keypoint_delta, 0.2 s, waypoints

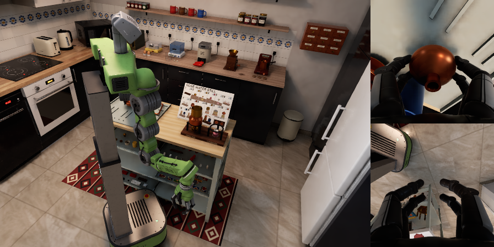R 45 1037 726, -6 100 -8, 78 0 -62, 31, tips 18 -24 147, 18 23 146, -18 24 147, -18 -24 146. L -421 1050 1786, 0 100 1, -97 0 -24, 80, tips 19 49 147, 18 -46 147, -18 -47 147, -18 48 146. Base. Camera 1109, 3 58 82, 100 -6 0

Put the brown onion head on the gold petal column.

R501501499503500498496500503t500501500i500499500m500499499r500500500 L584466455525503519500494483t500482499i500531495m500532495r500466494 B500500500
